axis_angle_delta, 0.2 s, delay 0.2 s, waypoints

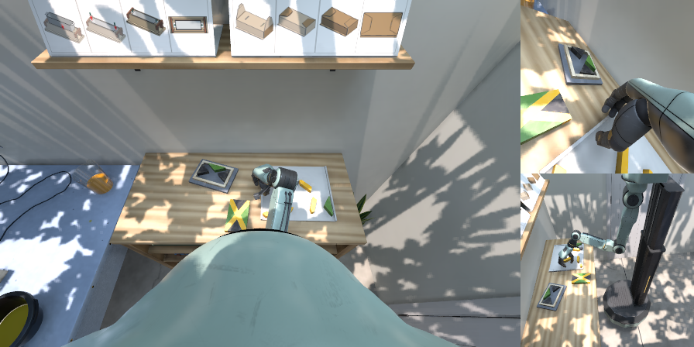R 564 -7 94, 1 1 -100, 90 44 1, 42, tips 19 26 148, 31 86 150, 8 87 149, -13 49 79. Base. Head 0 56. Camera 101 0 891, 56 0 -83, 0 -100 0

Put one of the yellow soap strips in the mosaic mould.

position: -3.5 -5.1 -0.9; rotation: -0.04 0.02 -1.00 14.3; gripper: 4.2; thumb: 0.0 0.0 0.0; index: 0.0 0.1 0.0; middle: 0.0 -0.1 0.0; ring: 0.0 0.0 0.0
base: 0.0 0.0 0.0
head: 0.2 0.0
